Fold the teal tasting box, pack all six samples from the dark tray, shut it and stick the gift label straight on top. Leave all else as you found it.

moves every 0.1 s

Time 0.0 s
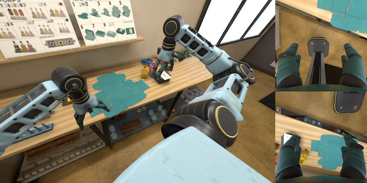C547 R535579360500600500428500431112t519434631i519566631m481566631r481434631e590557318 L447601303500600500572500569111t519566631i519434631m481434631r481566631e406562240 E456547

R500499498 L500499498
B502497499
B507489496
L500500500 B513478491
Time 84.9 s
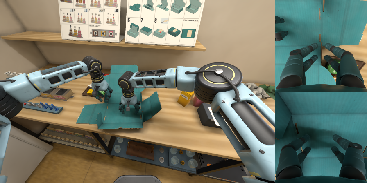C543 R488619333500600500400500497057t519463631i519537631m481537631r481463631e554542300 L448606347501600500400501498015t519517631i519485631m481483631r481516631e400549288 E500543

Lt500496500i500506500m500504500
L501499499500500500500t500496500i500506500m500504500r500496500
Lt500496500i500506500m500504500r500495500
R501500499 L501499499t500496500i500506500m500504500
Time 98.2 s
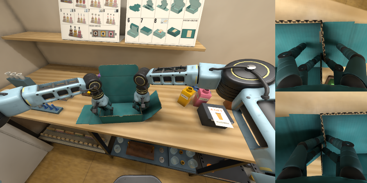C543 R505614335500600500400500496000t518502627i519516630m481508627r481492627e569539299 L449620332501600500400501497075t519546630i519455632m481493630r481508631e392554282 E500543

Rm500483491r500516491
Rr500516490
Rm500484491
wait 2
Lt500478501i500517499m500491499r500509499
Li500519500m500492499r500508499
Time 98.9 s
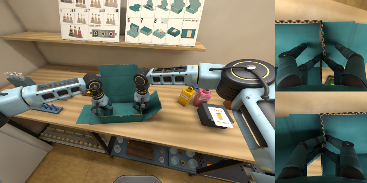C543 R505615335500600500400500496000t518502627i519516630m481507627r481494626e569539299 L449620332501600500400501497059t519537631i519461632m481491629r481510631e392554282 E500543

Li500518500
Li500511500m500490500r500510500
Lm500489501r500511500
Lm500491502r500509501
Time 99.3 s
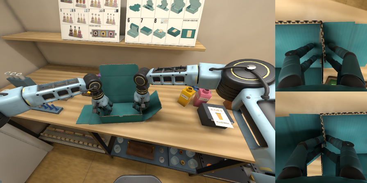C543 R505614335500600500400500496000t518502627i519516630m481507627r481494626e569539299 L449620332501600500400501497033t519524631i519475632m481480630r481521631e392554282 E500543

Lr500505500
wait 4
L500500499
hold
hold
R500500498498500500500 L499501499500498501500t500495500i500506499m500505500r500496500
R500500499496500500500 L498502500500497501500
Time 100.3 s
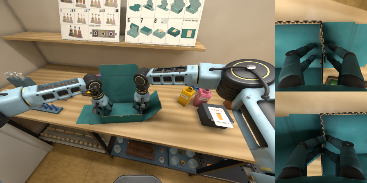C543 R505614335500600499400500496000t518502627i519516630m481507627r481494626e569539299 L449620332501600500400501496031t519524631i519476631m481477631r481524631e392554282 E500543

Lt500495500m500505500r500496500
L499502500t500495500i500505500m500505500r500496500
R500500498499500499500 Lt500495500i500504500m500505500r500496500
L501501499t500495500i500504500m500505500r500496500
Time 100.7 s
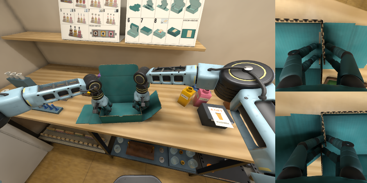C543 R505614335500600496400499496000t518502627i519516630m481507627r481494626e569540299 L448621332500600500400500494019t519518631i519482631m481482631r481520631e392554281 E500543

L501501499t500495500i500505500m500505500r500496500
Lt500495500m500505500r500496500
Lt500495500i500504500m500505500r500496500
L500502499t500495500i500504500m500505500r500496500
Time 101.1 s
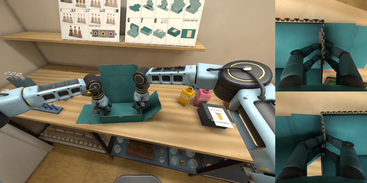C543 R505614335500600495400500496000t518502627i519516630m481507627r481494626e568540299 L448621332500600500400500494008t519512631i519487631m481488631r481515631e392554282 E500543

Lt500495500i500504500m500505500r500496500
Lt500494500i500504500m500505500r500496500
Lt500494500i500504500m500505500r500498500
Li500504500m500504500r500502500
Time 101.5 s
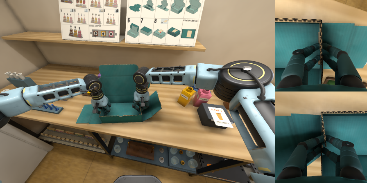C543 R505614335500600495400500496000t518502627i519516630m481507627r481494626e568540299 L448621332500600500400500494001t519508632i519491631m481493631r481511631e392554282 E500543

Lt500493497i500508496m500509496r500492497
Lt500481489i500526484m500525484r500473485
Lt500471479i500539468m500537468r500459469
Lt500470477i500541463m500539463r500458464
